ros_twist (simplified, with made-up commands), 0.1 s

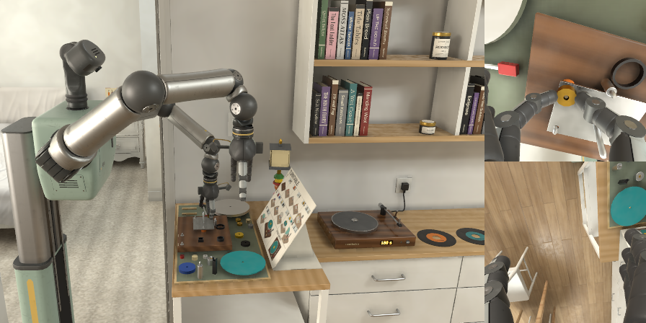R 571 -198 453, 0 0 -100, 0 100 0, 126, tips 0 -75 145, 23 74 147, 0 74 147, -23 74 147. L 459 419 77, -1 5 -100, 26 -96 -5, 19, tips 0 20 145, 23 -87 141, 0 -16 146, -23 -90 139. Base. Camera 519 -1476 954, 4 95 -32, 100 -3 2

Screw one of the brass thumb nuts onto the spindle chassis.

right_twist: {linear: {x: 0.000, y: 0.000, z: 0.000}, angular: {x: 0.00, y: 0.00, z: 0.00}}
right_gripper: {position: 0.126}
right_thumb: {thumb_x: 0.000, thumb_y: 0.000, thumb_z: 0.000}
right_index: {index_x: 0.000, index_y: 0.000, index_z: 0.000}
right_middle: {middle_x: 0.000, middle_y: 0.000, middle_z: 0.000}
right_ring: {ring_x: 0.000, ring_y: 0.000, ring_z: 0.000}
left_twist: {linear: {x: 0.000, y: 0.000, z: 0.000}, angular: {x: -0.03, y: 0.03, z: -1.34}}
left_gripper: {position: 0.017}
left_thumb: {thumb_x: 0.000, thumb_y: 0.030, thumb_z: 0.012}
left_index: {index_x: 0.000, index_y: -0.009, index_z: -0.010}
left_middle: {middle_x: 0.000, middle_y: -0.032, middle_z: 0.002}
left_ring: {ring_x: 0.000, ring_y: -0.018, ring_z: -0.013}
cmd_vel: {linear: {x: 0.000, y: 0.000}, angular: {z: 0.00}}
